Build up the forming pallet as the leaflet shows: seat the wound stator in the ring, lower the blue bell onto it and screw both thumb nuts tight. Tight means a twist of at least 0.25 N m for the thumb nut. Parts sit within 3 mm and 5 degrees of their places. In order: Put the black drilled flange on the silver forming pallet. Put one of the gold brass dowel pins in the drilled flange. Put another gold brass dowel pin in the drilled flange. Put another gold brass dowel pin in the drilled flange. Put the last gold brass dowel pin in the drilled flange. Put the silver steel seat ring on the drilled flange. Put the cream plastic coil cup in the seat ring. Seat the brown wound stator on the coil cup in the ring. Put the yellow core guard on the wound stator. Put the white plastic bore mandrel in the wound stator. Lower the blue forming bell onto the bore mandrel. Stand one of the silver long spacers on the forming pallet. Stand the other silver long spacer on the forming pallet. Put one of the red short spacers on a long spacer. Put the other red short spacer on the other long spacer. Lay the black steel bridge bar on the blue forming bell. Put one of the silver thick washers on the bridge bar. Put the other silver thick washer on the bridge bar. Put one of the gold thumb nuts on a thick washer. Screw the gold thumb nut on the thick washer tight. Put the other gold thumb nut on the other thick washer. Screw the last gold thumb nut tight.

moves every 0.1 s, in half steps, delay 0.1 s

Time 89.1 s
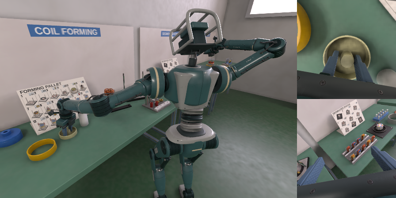C526 R617541560480547586597500523110e673516453 L372648426483599503519500598032e446577390

hold
hold
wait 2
L500484500
L500464500e504496495
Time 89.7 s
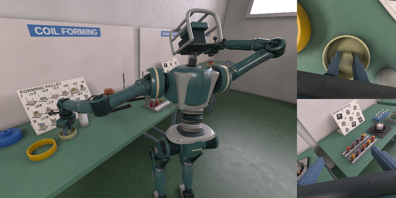C526 R617541560480547586597500523110e673516453 L372648426483599503519500598026e446577390

L501434502e504490492
L501410502e505484491
L502388503e502474493
L506376508502500499500e502474496
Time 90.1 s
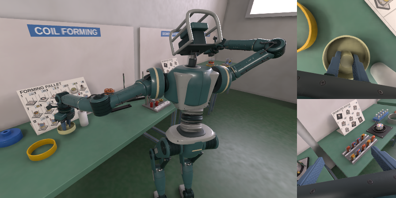C526 R617541560480547586597500523110e673516453 L372636426483598503519500598026e447574388

L516376523502502499500e496472501
Re500500500 L526382540500504500500e491476507
L543400565499506498500e487480513
L553420585500506500500e483484518
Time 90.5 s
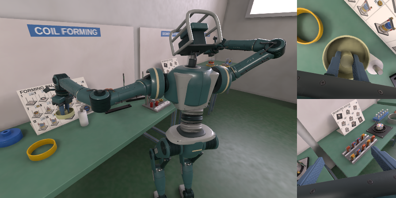C526 R617541560480547586597500523110e673516453 L375610430483598504520500598026e446569388

L563450601499508498500e480492523
L569470609500510497500e474498532
L572488613500510497500e471500538
L572496613500510500500
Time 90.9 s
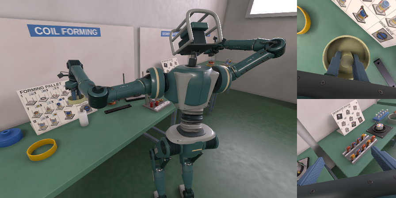C526 R617541560480547586597500523110e673516453 L388598450483598504526500597026e442567393

L574500612500510500500
L574500612502510499500
L574500612502508499500
L572500613502510499500
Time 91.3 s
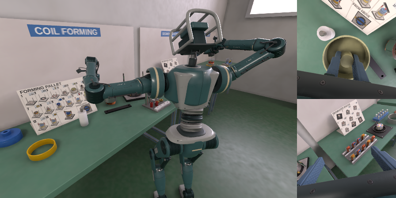C526 R617541560480547586597500523110e673516453 L403597474483598505533501595026e436565403

L571500612500510500500
L573500611500510500500
L573500611502510499500
L574500612502510499500
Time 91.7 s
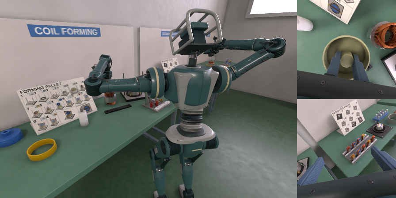C526 R617541560480547586597500523110e673516453 L419597498484598506539501592026e428564422

L574498612500508500500e492496617
L573498611500508500500e503492619
L571500612500510500500e511492615
L573500611502510499500
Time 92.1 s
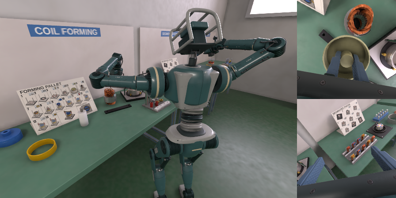C526 R617541560480547586597500523110e673515452 L434597521485599507545500589026e426563447

L573500611502510499500
L573502611501510502500
L573510611501510502500
L570522607502508499500
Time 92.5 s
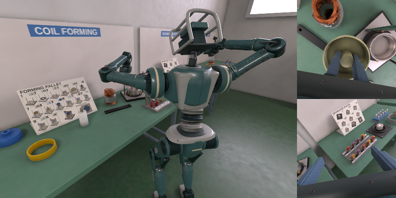C526 R617541560480547586597500523110e673515453 L449597545485599508551501586026e433562472

L564548599502508499500
L556570586501508502500
L539588563
L523592540
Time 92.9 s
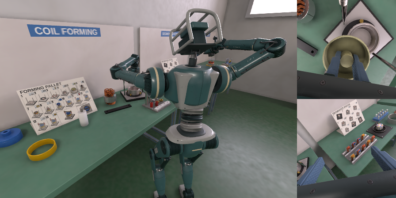C526 R617541560480547586597500523110e673515452 L464606566486599509556501583026e445565492

L509576518502502499500
L502552506
L497526500
hold
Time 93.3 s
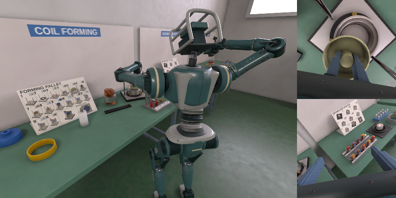C526 R617541560480547586597500523110e673516453 L467622571486599510558500582026e449572496

hold
hold
L500500500
L500500503
L494502515
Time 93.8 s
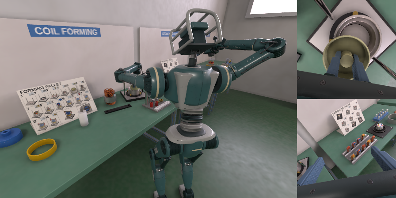C526 R617541560480547586597500523110e673516453 L467623571486599510558500582026e449572495

L486504531
L480506543
L478510547
L484518535501500502500
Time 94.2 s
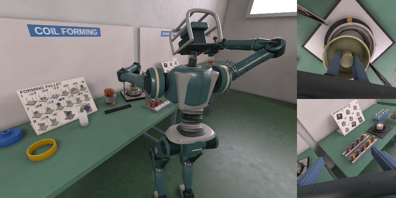C526 R617541560480547586597500523110e673516453 L464624578486599509558500582026e453572499

L492526519
L496524505
L498518501
L500514500
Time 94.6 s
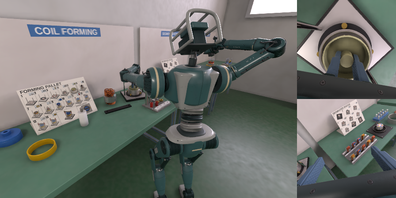C526 R617541560480547586597500523110e673516453 L462629582486598510558500582026e457574502

L500516500
hold
hold
hold
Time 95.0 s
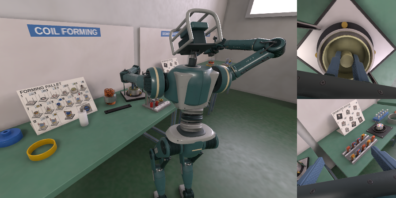C526 R617541560480547586597500523110e673516453 L462631582486598510558500582026e457575502

hold
L500512500
L500524500
L498532501
L498528501
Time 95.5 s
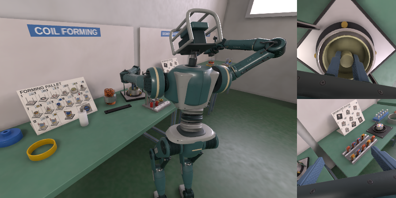C526 R617541560480547586597500523110e673516453 L462634582486598510558500582026e458576502

L498522501
L498516501
L498510501
hold
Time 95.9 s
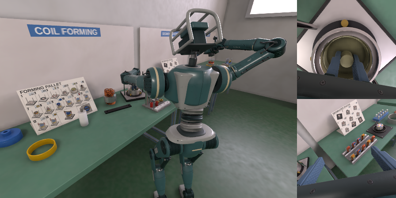C526 R617541560480547586597500523110e673516453 L462638582486598510558500582026e458578502

hold
L498506501499500498510
hold
L500504500
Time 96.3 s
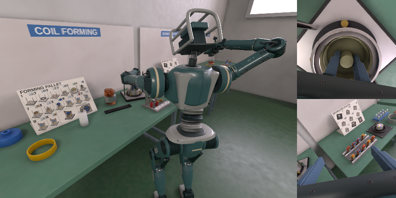C526 R617541560480547586597500523110e673516453 L462639582486598510558500582035e458578503

hold
L502496499
L500482500
L500466500
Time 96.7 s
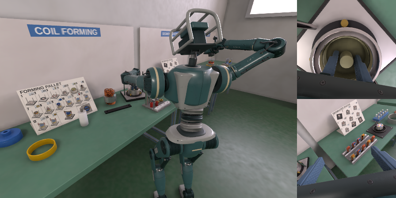C526 R617541560480547586597500523110e673516453 L462639582486599509558500582036e459578503

L499456498
L499452498
L498440497
L497428490
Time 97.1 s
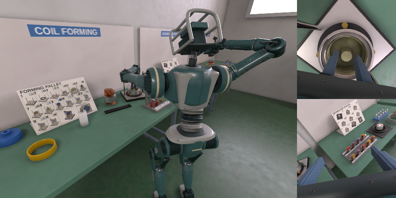C526 R617541560480547586597500523110e673516453 L462629582486599510558500582036e457574502

L487414467499500498500
L476412446498498497474
L469434433496498495500
L469464430496498495500
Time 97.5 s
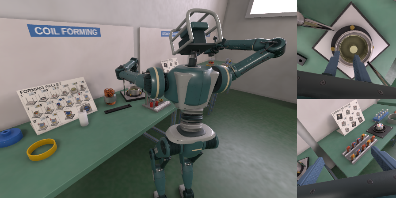C526 R617541560480547586597500523110e673516453 L458612574487599509557500582028e451567497

L471488439496498495500
L474498447496498495500e462498454
L462500438496498495500e460496445
L447498425496498495500
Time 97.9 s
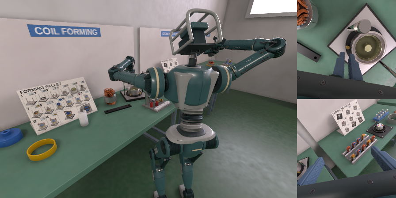C526 R617541560480547586597500523110e673516453 L452609561490599507556500583010e441566487

L425498419495496494500
L413500426494496492500
L418500447495496494500
L433500466496498495500
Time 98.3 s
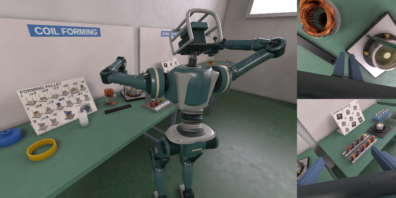C526 R617541560480547586597500523110e673516453 L436608545495600504554500584010e432566471

L444500477496498495500
L445500482
L433502479498498497500
L425506475498498497500
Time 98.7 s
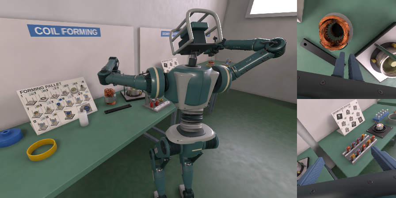C526 R617541560480547586597500523110e673516453 L424608540498600502553500585010e430566466

L437512478498498497500
L459516486
L481512495
L494504499500500500500
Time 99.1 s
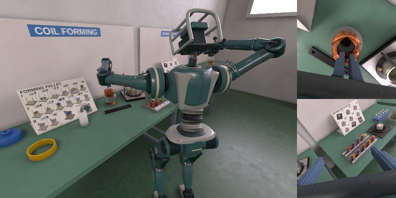C526 R617541560480547586597500523110e673516453 L412611536500600500552500586010e429567464

hold
hold
L500506500500508500500
L500512500500518500500
L500524500500524500500
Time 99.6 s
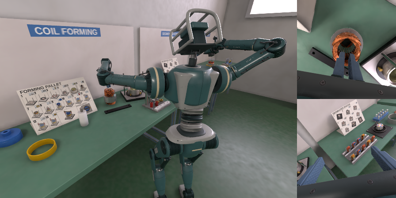C526 R617541560480547586597500523110e673516453 L412611536500600500554500584010e429567464

L501536502500524500500
L503546500500514500500
L503550500
L500552500
